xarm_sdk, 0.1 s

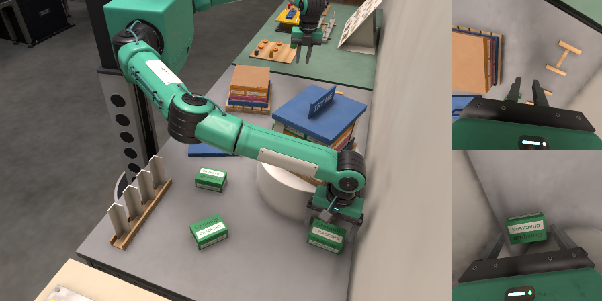R 713 -581 57, 1 1 -100, -97 24 0, 101. L 600 99 189, -1 1 -100, 100 6 -1, 26. Base. Camera 557 -1145 778, -15 74 -66, 98 21 0
right.set_servo_cartesian([713.2, -580.9, 56.9, -179.8, 0.4, -103.9])
right.set_gripper_position(783)
left.set_servo_cartesian([599.8, 99.2, 189.5, -179.6, -0.4, 93.2])
left.set_gripper_position(200)
base.move(0.0, 0.0, 0.0)

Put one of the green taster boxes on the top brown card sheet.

right.set_servo_cartesian([713.1, -580.3, 43.2, -179.7, 0.4, -103.9])
left.set_servo_cartesian([599.8, 99.3, 189.5, -179.7, -0.4, 93.2])
base.move(0.1, 0.1, 0.0)
